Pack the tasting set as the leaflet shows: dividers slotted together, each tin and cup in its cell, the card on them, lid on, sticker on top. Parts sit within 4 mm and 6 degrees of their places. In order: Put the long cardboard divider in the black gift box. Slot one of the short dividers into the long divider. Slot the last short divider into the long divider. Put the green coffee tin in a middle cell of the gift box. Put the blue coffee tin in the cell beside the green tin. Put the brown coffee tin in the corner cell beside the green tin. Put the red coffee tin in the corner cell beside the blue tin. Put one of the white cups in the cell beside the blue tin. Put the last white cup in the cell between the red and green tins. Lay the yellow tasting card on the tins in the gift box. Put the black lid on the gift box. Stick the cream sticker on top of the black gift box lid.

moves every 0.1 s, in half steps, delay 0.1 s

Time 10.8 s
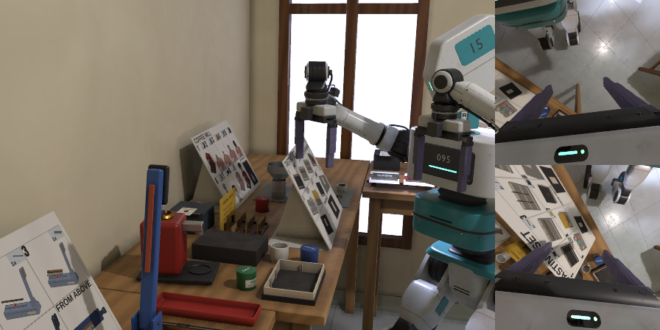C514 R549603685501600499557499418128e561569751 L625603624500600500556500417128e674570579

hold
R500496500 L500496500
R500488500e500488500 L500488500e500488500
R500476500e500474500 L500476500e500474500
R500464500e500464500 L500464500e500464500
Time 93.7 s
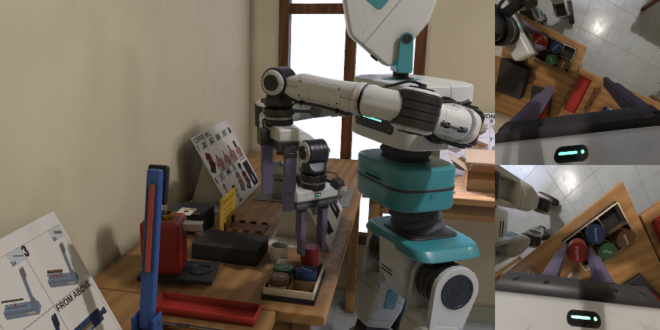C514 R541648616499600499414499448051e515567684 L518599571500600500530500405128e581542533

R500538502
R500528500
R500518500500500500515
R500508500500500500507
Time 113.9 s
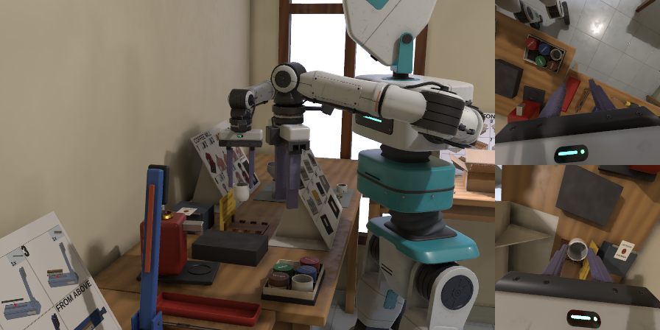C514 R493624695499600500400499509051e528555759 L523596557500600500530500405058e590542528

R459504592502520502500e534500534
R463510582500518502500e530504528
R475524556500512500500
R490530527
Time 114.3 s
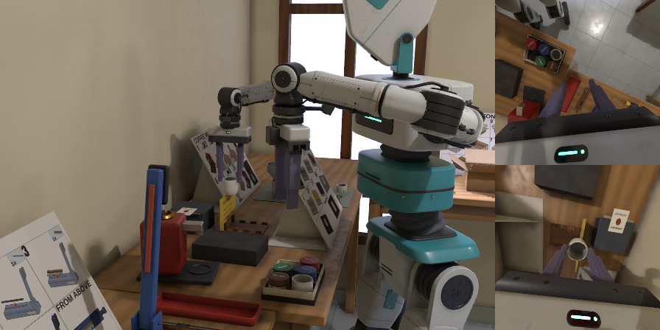C514 R484625714499600499403499523051e536555768 L523596557500600500530500405058e590542528

R499530512504502500500
hold
hold
hold
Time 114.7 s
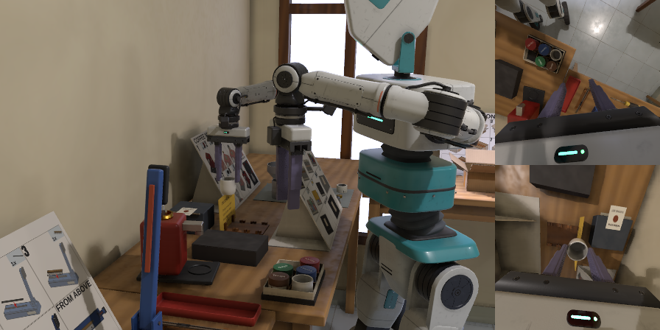C514 R484625714498600499403498524051e537556768 L523596557499600500530500405058e590542528

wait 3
R503530510 L492500504
L490500505
L492500504
hold
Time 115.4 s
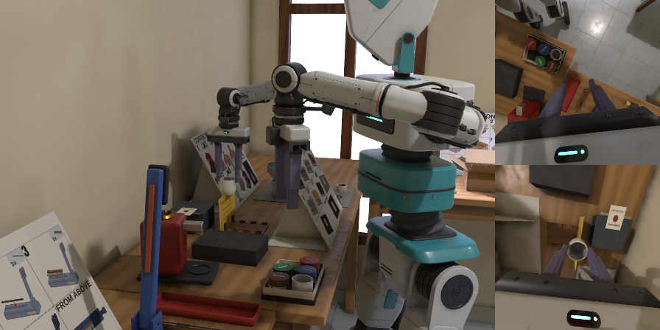C514 R484625715498600499403498525051e537556769 L522596557499600500530500405058e589542528

hold
R501550512504500496500
R497570514
R497584512506500496500
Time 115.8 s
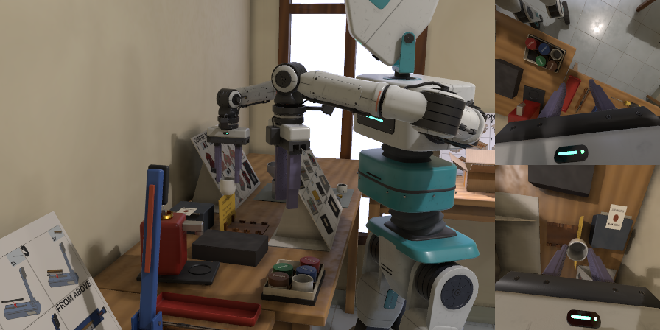C514 R483627715498600499403498525050e537556768 L523596557499600500530500405058e589542529

R501590510
R504590508504498494500
R510590507
R492508502500500498500
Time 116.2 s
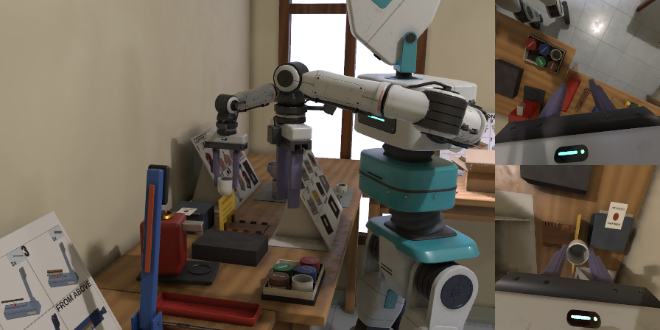C514 R482631716497600500403497525050e536557767 L523596557499600500530500405058e589542529

hold
hold
hold
hold
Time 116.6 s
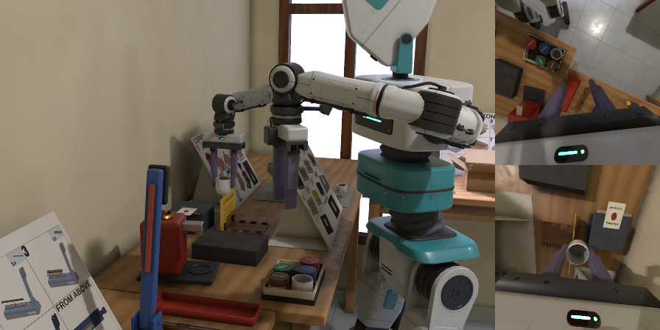C514 R480631716498600500403498525050e535558767 L522596557500600500530500405058e589542529

hold
R502488494
R505470486500496500500
R509474455500490502500
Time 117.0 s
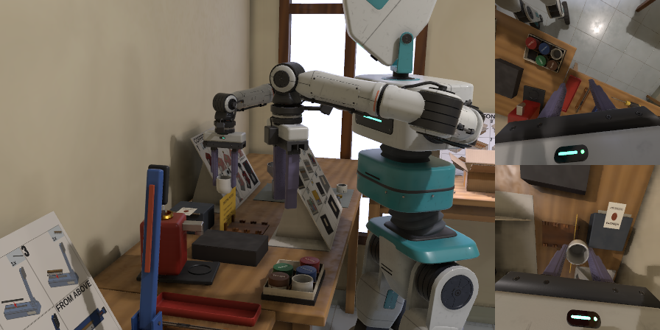C514 R480629715498600500403498525050e535557767 L522596557500600500530500405058e589542529

R518494427500484500500
R521512409502478500500
R523522405500476500500e457496450
R522526403498478498500
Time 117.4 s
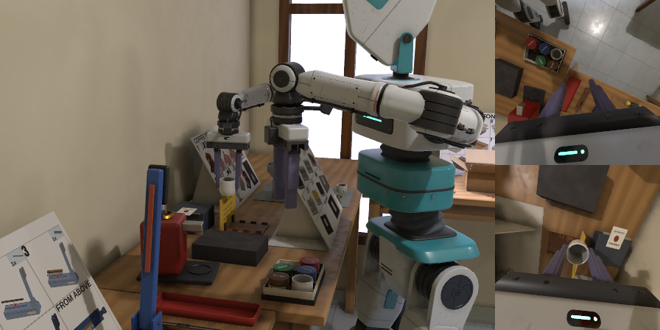C514 R484628699497600501401497512050e530557761 L522596557500600500530500405058e589542529

R522522401498478498500
R524524398500476500500 L500502500
R526524400500478500500
R527524404498478500500
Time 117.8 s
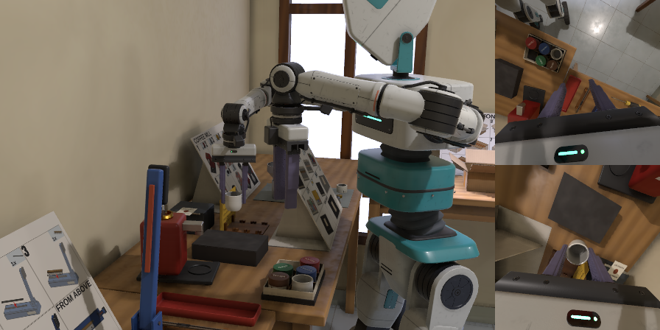C514 R490634677498600500400498494050e520557747 L522596557500600500530500405058e589542529

R523524405498478500500
R522526403500476500500
R524526400500476500500e477508411
R524524400498478500500
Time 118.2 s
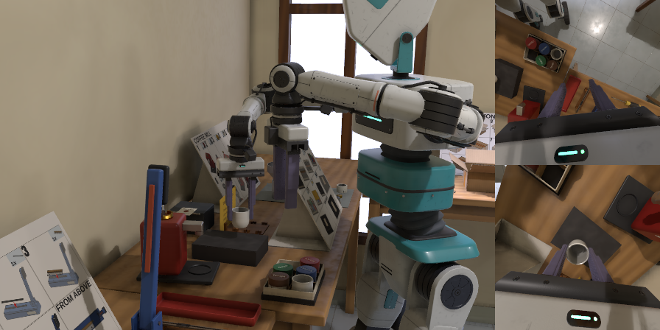C514 R495639655499600500403499477050e513561730 L522596557500600500530500405058e589542529

R522522401498478502500
R520522403500478502500
R520522403500478500500
R521524405498478500500
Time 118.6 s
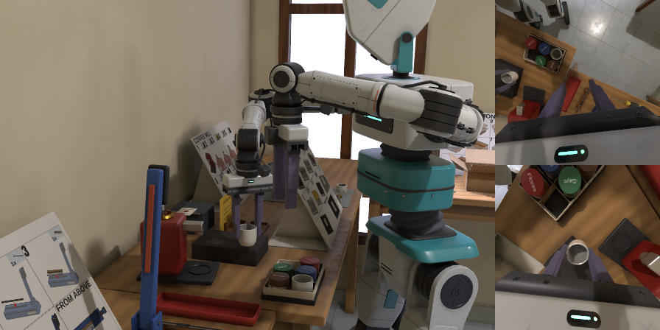C514 R500644634499600501408499460050e511563709 L522596557500600500530500405058e589542528

R519526413498480500500
R515538441498486500500
R508550471498492502500
R502548492
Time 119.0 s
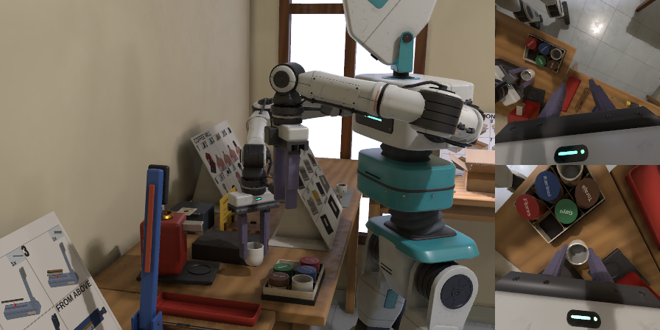C514 R504652618499600500414499449050e514568691 L522596557500600500530500405058e589542528

R498538498
R498526500
R500520502
R500516502
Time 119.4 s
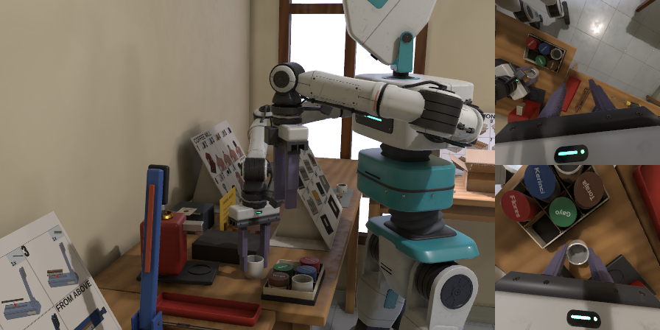C514 R504660617498600499414498448050e515573689 L522596557500600500530500405058e589542528

R498514502
hold
R498516502502500500514
R498516502502500500508
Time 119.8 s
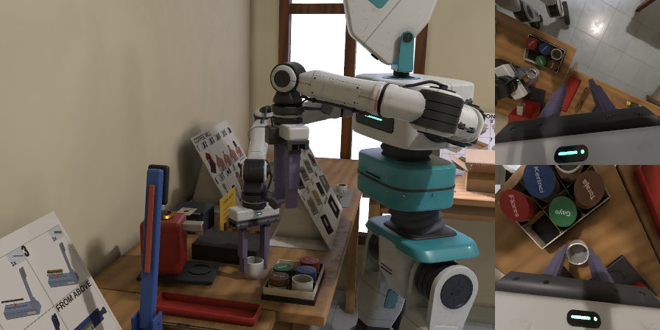C514 R504660617499600499414499448050e515574689 L522596558500600500530500405058e589542528

hold
hold
hold
R500496500
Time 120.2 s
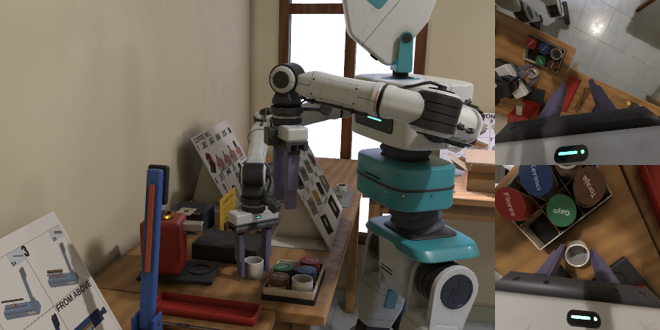C514 R504662617499600500414499448058e515575688 L522596557500600500530500405058e589542528

hold
R498494500
R500488502
R500486502
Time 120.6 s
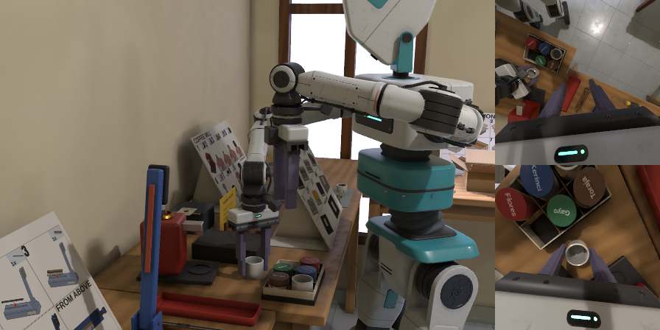C514 R504661617499600500414499448058e515574688 L522596557500600500530500405058e589542528

R500488502
hold
hold
R500500500500500500486
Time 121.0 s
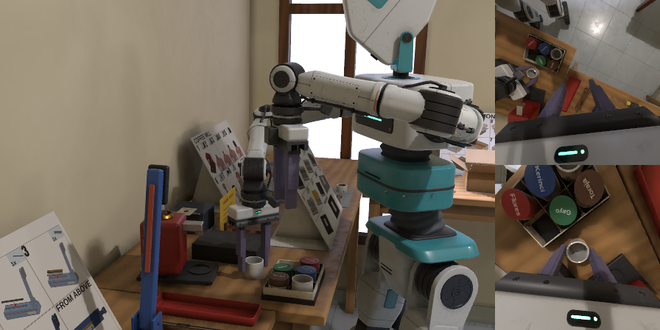C514 R504659618499600500414499448058e515573689 L522596557500600500530500405058e589542528

hold
hold
hold
hold
hold
R500500500500500500493
R500500500500500500504
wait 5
R500500500500500500514
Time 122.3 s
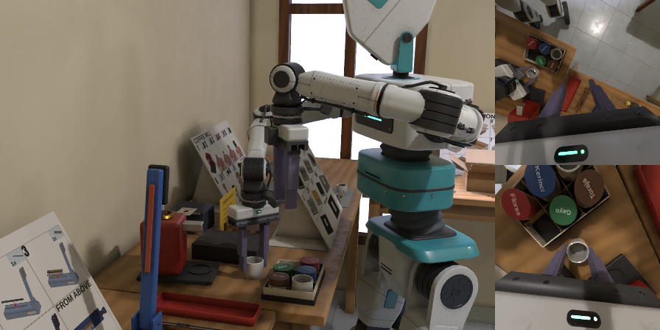C514 R504659618499600500414499448051e515573689 L522596557500600500530500405058e589542528

R500500500500500500508
hold
hold
hold
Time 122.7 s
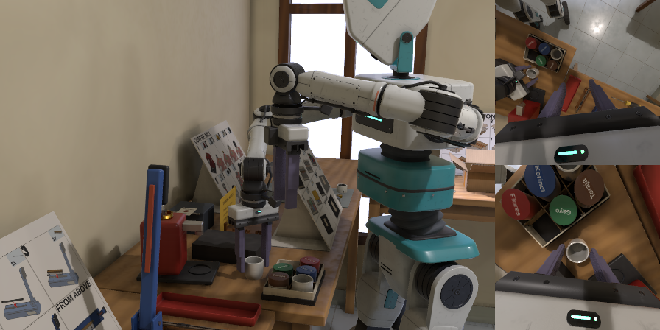C514 R504659618499600500414499448065e515573689 L522596557500600500530500405058e589542528

hold
R502496500
R504490496
R502488496
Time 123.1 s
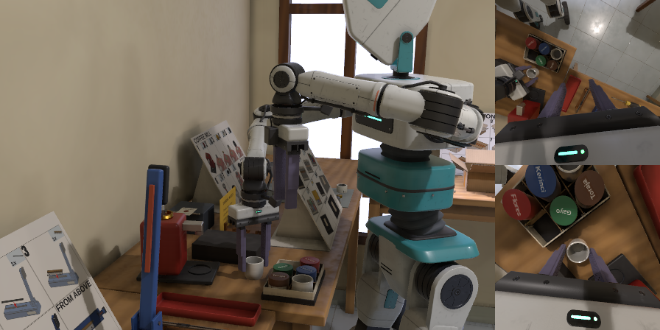C514 R504659618499600500414499448059e515573689 L522596557500600500530500405058e589542528

hold
hold
R502500500500502500486
hold
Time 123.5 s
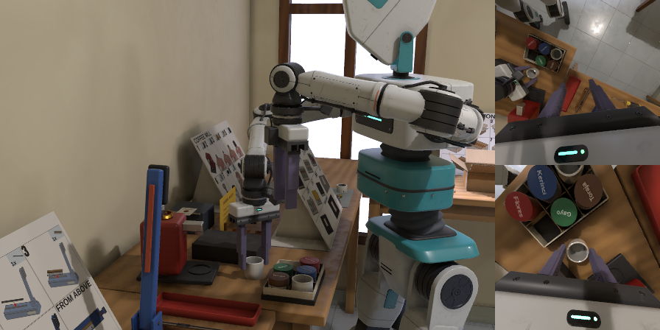C514 R504657617499600500414499448059e515572689 L522596557500600500530500405058e589542528

hold
hold
hold
hold
R500500500500500500493
R500500500500500500504
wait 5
R502480500
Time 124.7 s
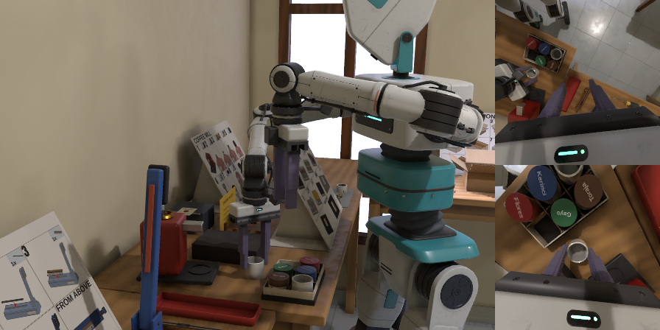C514 R505657617499600500414499449051e515572689 L522596557500600500530500405058e589542528

R506456502
R516434503
R528424504
R546430505
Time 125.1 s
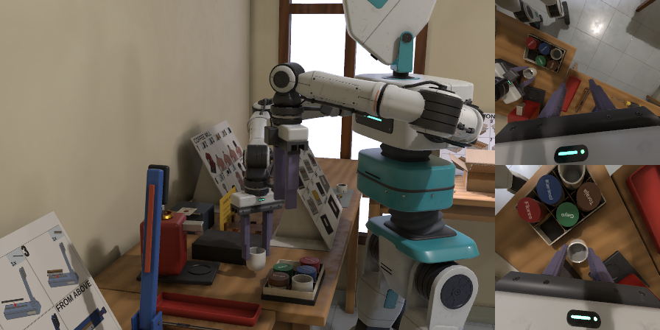C514 R506649617498600499414498449051e513567691 L522596557500600500530500405058e589542528

R562446506
R574478506
R576510506
R556528505500498498500
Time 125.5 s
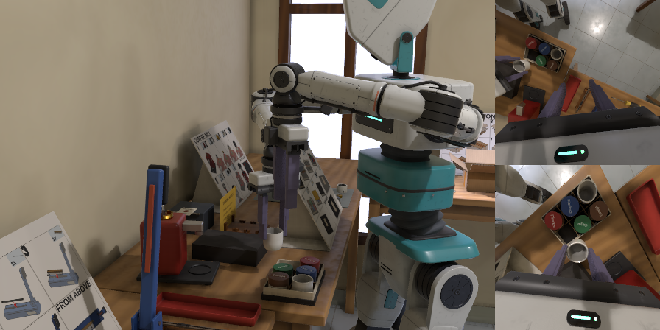C514 R519637619498600499414498449051e513561693 L522596557500600500530500405058e589542528

R528530502
R510520501
hold
hold
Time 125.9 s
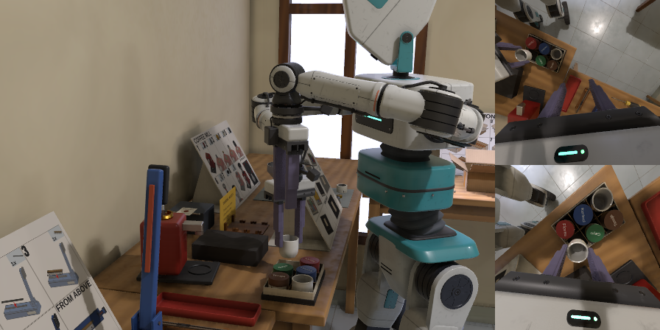C514 R527643620499600500414499448051e513564692 L522596557500600500530500405058e589542528

hold
hold
R498514500
R496528500
R498534500
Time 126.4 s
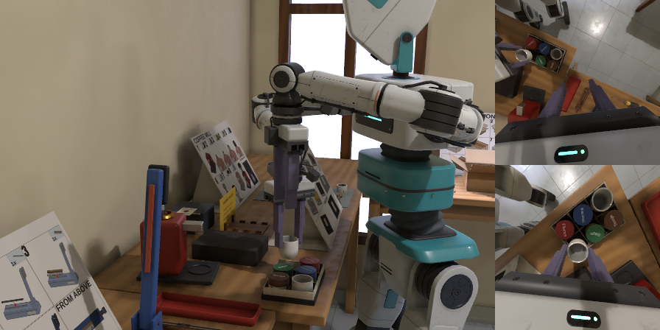C514 R527644619499600499414499448051e513565692 L522596557500600500530500405058e589542528

R502538500
R500538500
R498534502
R500526502
